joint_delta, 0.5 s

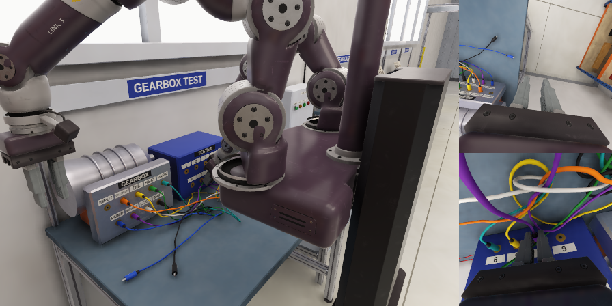R joints -5 32 80 56 10 -23 -3, 494 -168 919, 57 -2 -82, 5 100 0, 13. L joints 41 -13 69 69 0 54 -40, 328 422 1176, 0 0 -100, -1 100 0, 25. Torso joints 895. Base. Camera -204 577 1431, 58 -73 -36, -78 -62 0

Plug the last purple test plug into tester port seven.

R500513480490516522487488 L499502499498500501501500 B500500500
